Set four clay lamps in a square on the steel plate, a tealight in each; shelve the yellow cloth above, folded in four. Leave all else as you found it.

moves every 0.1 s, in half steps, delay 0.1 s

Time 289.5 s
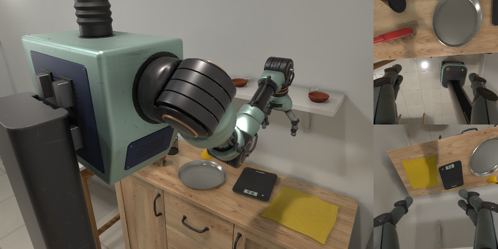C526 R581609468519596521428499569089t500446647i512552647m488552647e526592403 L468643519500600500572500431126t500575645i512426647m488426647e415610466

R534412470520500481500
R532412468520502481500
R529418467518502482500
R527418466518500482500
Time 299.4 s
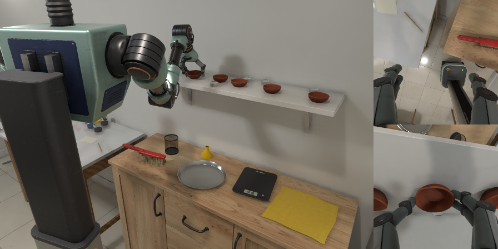C526 R506588580522587545410500544067t500454645i512536646m488539646e474587495 L371643577500600500593500464126t500575645i512426647m488426647e344610507

R499474496t500507500i500498500m500496500
R499480496t500511499i500495499m500493499
Rt500512499i500491498m500491499
R501496496m500491499
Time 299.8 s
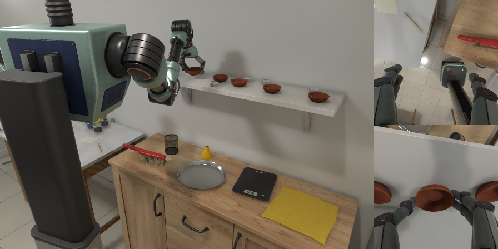C526 R506584580522587545410500544064t500456645i512535647m488539646e475585497 L371643577500600500593500464126t500575645i512426647m488426647e344610507

Rt500512499i500490498m500489499
hold
R500498494502498501500
R501496488504494499500
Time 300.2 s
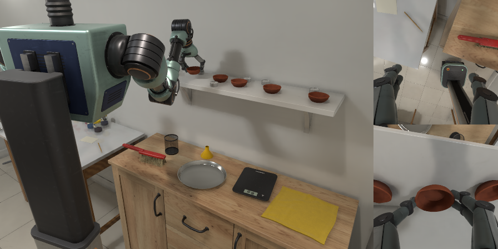C526 R506583580522587545410500544062t500457645i512534646m488538646e475585497 L371643577500600500593500464126t500575645i512426647m488426647e344610507

R501494482505490497500
R500492477507486498500
R500492471509480498500
R500490465511476497500
